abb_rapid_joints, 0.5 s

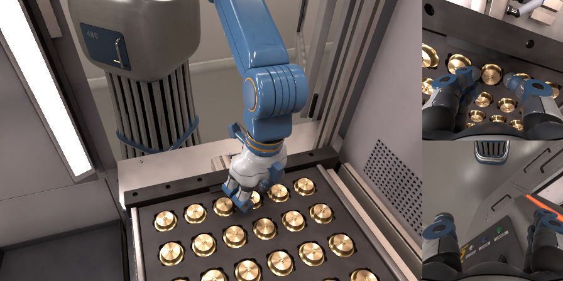R joints -31 38 -1 96 -20 58 -48, 446 33 404, 0 0 -100, 0 100 0, 115, tips 0 -72 116, 15 70 117, -15 70 117. L joints 51 76 7 22 -18 68 -71, 454 640 144, 3 -3 -100, -90 42 -4, 32, tips 0 28 116, 15 -27 118, -15 -26 118. Torso joints 430. Camera 790 748 596, -63 -37 -68, -49 87 -2
T_ROB_R: MoveAbsJ [-30.8,38.1,-0.9,95.6,-19.8,58.2,-47.8], vmax, fine, tool0;
T_ROB_R: g_MoveTo 114.6;
T_ROB_R: Set_thumb [0.0,-71.6,115.8];
T_ROB_R: Set_index [15.3,70.4,117.4];
T_ROB_R: Set_middle [-15.3,70.4,117.4];
T_ROB_L: MoveAbsJ [50.7,75.6,6.8,22.2,-18.0,67.9,-70.7], vmax, fine, tool0;
T_ROB_L: g_MoveTo 32.1;
T_ROB_L: Set_thumb [0.0,28.2,116.1];
T_ROB_L: Set_index [15.0,-26.8,117.7];
T_ROB_L: Set_middle [-15.1,-26.2,117.5];
Set_torso [430.2];

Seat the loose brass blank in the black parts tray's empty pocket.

T_ROB_L: MoveAbsJ [50.6,68.3,6.6,32.0,-18.0,65.7,-69.0], vmax, fine, tool0;
T_ROB_L: g_MoveTo 32.7;
T_ROB_L: Set_thumb [0.0,28.7,116.3];
T_ROB_L: Set_index [14.9,-27.0,117.6];
T_ROB_L: Set_middle [-14.9,-26.4,117.5];
